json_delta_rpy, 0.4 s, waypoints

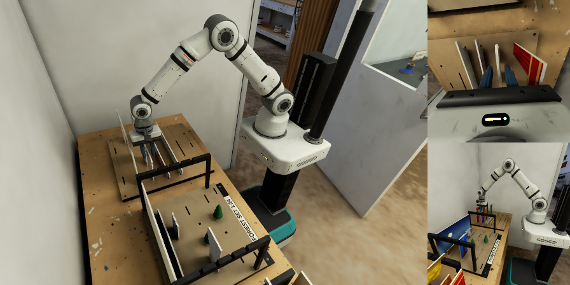R 624 -100 148, 0 0 -100, 100 -4 0, 26. Base. Camera 776 646 816, -41 -66 -63, -87 49 6

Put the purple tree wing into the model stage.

{"arm": {"position": {"x": 0.1, "y": 0.0, "z": -12.8}, "rotation": {"roll": 0.0, "pitch": -0.1, "yaw": 0.0}}, "base": {"forward": 0.1, "left": 0.0, "turn_left": 0.0}}
